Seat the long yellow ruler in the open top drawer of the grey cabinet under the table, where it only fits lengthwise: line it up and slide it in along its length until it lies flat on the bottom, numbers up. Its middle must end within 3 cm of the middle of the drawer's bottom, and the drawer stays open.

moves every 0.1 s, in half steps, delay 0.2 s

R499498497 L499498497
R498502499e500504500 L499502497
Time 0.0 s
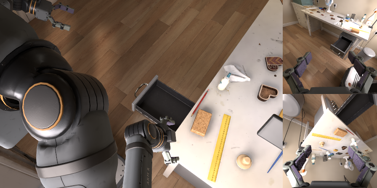C562 R535695306550584518493483598106e499614222 L432697444591542496502486401106e353639378

R498514499e500516500 L499514497e500516500
R498530499e497534501 L498530499e500532500
R499548497e491550499 L498546499e503548499
R498562499e474568501 L500560500e509556501
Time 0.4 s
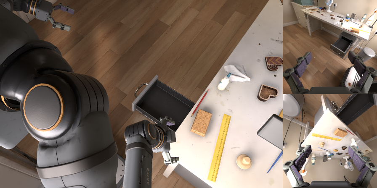C562 R535698306550584518492483598106e498617222 L431701444591542496502486401106e353641378

R500564500e474570501 L501562498e509560501
R500560500e483564502 L499558497e504558500
R499552497e500554500 L498552499e500554500
R499552497e500552500 L498552499e500554500
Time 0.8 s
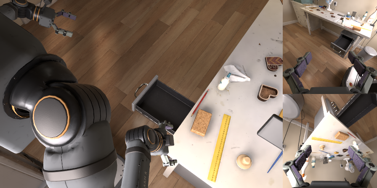C562 R535708306550584518493483598106e495628222 L432710444591542496502486401106e355650378

R499550497e503550499 L500550500e500552500
R499552497e500552500 L499550497e500552500
R498550499e500552500 L499550497e498552499
R498552499e503552499 L499550497e498552499
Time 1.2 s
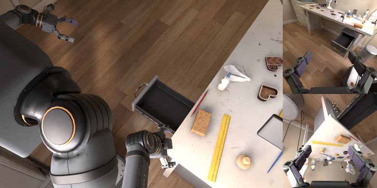C562 R535717306550584518493483598106e495637222 L432719444591542496502486401106e355659378

R498544499e519544499 L498544499e493550500
R501532498e533526499 L498530499e491540499
Re528510500
hold
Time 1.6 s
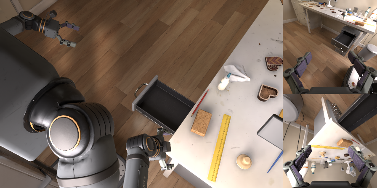C562 R535724306551584518493483598106e497644222 L431727444591542496502486401106e354668378

R498500499
L499500497
hold
hold
